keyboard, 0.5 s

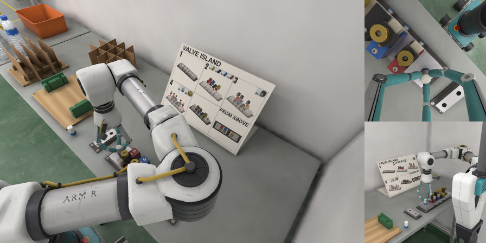R -213 621 420, 0 100 0, -90 0 44, 16, tips 0 -14 199, 14 5 199, -11 10 199. Base. Camera 696, 2 75 66, 100 -2 0

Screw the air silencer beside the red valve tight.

> f1 z6 thumb 0 -14 4 index 20 3 6 middle -14 17 6
